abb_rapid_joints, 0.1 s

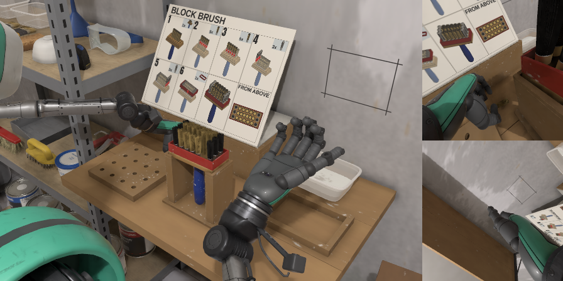R joints 17 53 -29 128 100 54 108, 489 -246 374, 24 -2 97, 97 -7 -24, 0, tips 64 96 79, 23 80 105, 5 84 111, -13 79 106, -32 68 91. L joints 77 44 -79 78 75 -38 27, 654 148 50, 1 -32 -95, -97 21 -8, 14, tips 17 -26 106, 17 -67 107, 6 -44 74, -10 -40 66, -21 -39 60. Torso joints 233. Base. Camera -33 -493 692, 66 54 -53, 63 -78 -1
T_ROB_R: MoveAbsJ [17.2,52.7,-29.1,128.3,99.7,54.1,107.5], vmax, fine, tool0;
T_ROB_R: g_MoveTo 0.0;
T_ROB_R: Set_thumb [64.4,96.0,79.3];
T_ROB_R: Set_index [22.8,80.5,105.2];
T_ROB_R: Set_middle [4.9,84.0,111.0];
T_ROB_R: Set_ring [-13.0,78.6,105.5];
T_ROB_R: Set_little [-32.0,68.4,91.3];
T_ROB_L: MoveAbsJ [76.6,43.6,-79.4,77.6,75.2,-37.6,26.9], vmax, fine, tool0;
T_ROB_L: g_MoveTo 14.1;
T_ROB_L: Set_thumb [16.8,-26.3,105.9];
T_ROB_L: Set_index [17.4,-67.3,107.3];
T_ROB_L: Set_middle [6.0,-43.6,74.1];
T_ROB_L: Set_ring [-9.8,-40.4,66.1];
T_ROB_L: Set_little [-21.4,-39.1,60.0];
Set_torso [233.1];
Set_base [0.0,0.0,0.0];

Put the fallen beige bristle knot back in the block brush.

T_ROB_R: MoveAbsJ [17.2,52.7,-29.1,128.3,99.7,54.1,107.6], vmax, fine, tool0;
T_ROB_R: Set_thumb [64.0,95.2,79.9];
T_ROB_R: Set_index [22.7,80.6,105.2];
T_ROB_R: Set_middle [4.9,83.7,111.1];
T_ROB_R: Set_ring [-13.0,78.7,105.5];
T_ROB_R: Set_little [-32.0,68.6,91.3];
T_ROB_L: MoveAbsJ [76.0,42.4,-79.8,76.1,74.3,-36.9,26.8], vmax, fine, tool0;
T_ROB_L: g_MoveTo 14.3;
T_ROB_L: Set_thumb [16.7,-25.9,105.6];
T_ROB_L: Set_index [16.7,-67.1,107.2];
T_ROB_L: Set_middle [6.0,-43.7,74.3];
T_ROB_L: Set_ring [-9.9,-40.4,65.6];
T_ROB_L: Set_little [-21.2,-39.1,60.2];
